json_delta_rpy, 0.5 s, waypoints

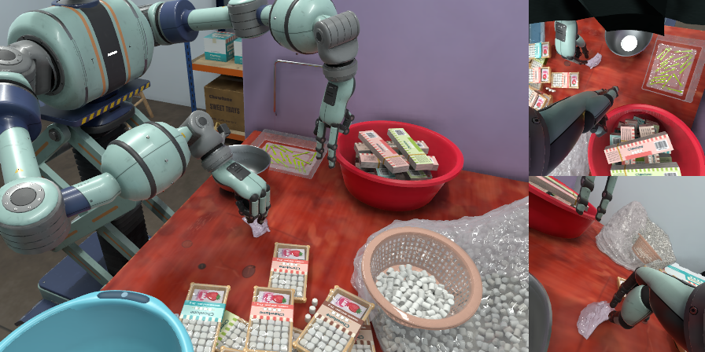R 547 -145 38, 12 -2 -99, 98 -16 12, 0, tips 15 35 124, 21 55 125, 6 35 74, -10 32 70. L 691 62 185, 49 56 -67, 38 56 74, 0, tips 55 -103 75, 27 -144 97, 5 -41 64, -18 -145 97. Camera 816 -736 575, -32 77 -55, 92 39 0

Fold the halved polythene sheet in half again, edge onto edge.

{"right": {"position": {"x": 1.5, "y": 0.5, "z": -3.9}, "rotation": {"roll": 0.1, "pitch": 0.0, "yaw": -0.1}, "thumb": {"thumb_x": 0.0, "thumb_y": 3.0, "thumb_z": 0.0}, "index": {"index_x": 0.3, "index_y": -0.7, "index_z": -0.4}, "middle": {"middle_x": 0.0, "middle_y": -0.4, "middle_z": 0.7}, "ring": {"ring_x": 0.0, "ring_y": 0.0, "ring_z": -0.1}}, "left": {"position": {"x": 0.1, "y": -0.1, "z": 0.1}, "index": {"index_x": 0.3, "index_y": 0.3, "index_z": 0.2}, "middle": {"middle_x": 0.0, "middle_y": -0.1, "middle_z": 0.0}, "ring": {"ring_x": 0.2, "ring_y": 0.6, "ring_z": -0.3}}}
